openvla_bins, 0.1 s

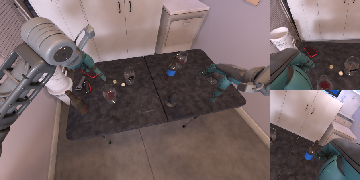R 287 -18 438, -12 47 88, -2 -88 47, 96, tips 15 -12 123, 21 106 124, 4 106 125, -13 107 122. L -155 -76 459, 40 46 79, 61 51 -60, 96, tips 15 12 123, 21 -106 124, 4 -106 125, -13 -107 122. Base. Camera 722, 0 -56 -83

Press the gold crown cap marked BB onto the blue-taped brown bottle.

128 128 128 128 128 128 255 128 128 128 128 128 128 128 128 128 128 128 128 128 128 128 128 128 128 255 128 128 128 128 128 128 128 128 128 128 128 128 141 128 123
